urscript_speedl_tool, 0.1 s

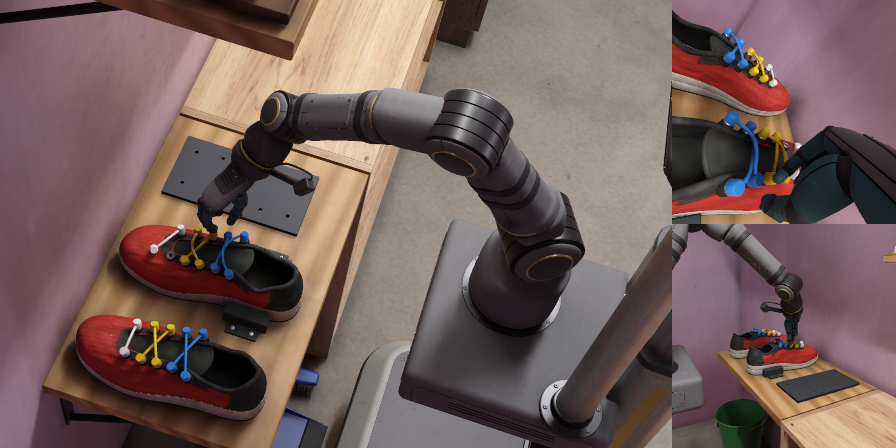R -15 1412 901, 2 100 2, -88 2 -47, 7, tips 13 25 104, 13 53 105, 5 37 62. Base. Camera 1515, 9 84 54, 99 -11 0

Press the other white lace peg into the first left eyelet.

speedl(in_tool([0.005, 0.001, 0.006, 0.00, 0.00, 0.00]), a=5)
rq_move(231)
set_thumb([0.000, 0.000, 0.000])
set_index([0.000, 0.000, 0.000])
set_middle([0.000, 0.000, 0.000])
set_base([0.000, 0.000, 0.00])
